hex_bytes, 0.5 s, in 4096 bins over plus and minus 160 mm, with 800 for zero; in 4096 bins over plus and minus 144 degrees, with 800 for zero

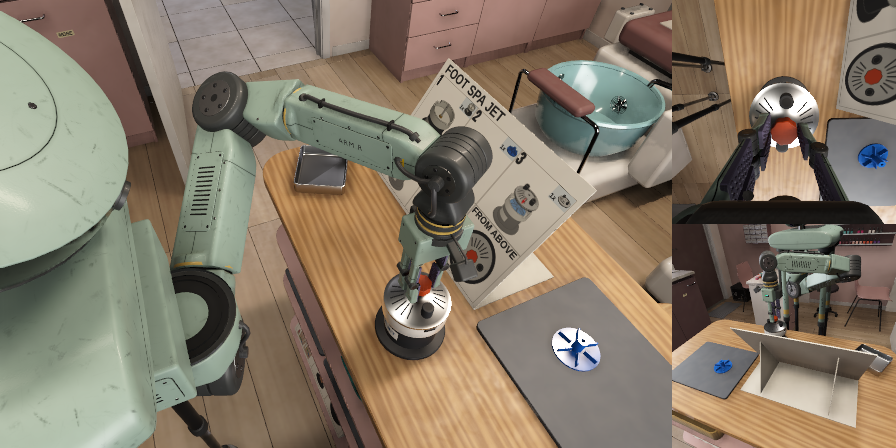R 138 596 388, 0 100 0, 93 0 37, 34. Base. Camera 752, 0 76 65, 100 0 0

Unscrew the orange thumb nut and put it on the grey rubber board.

7F68057FB8007FFB29A8F800800800
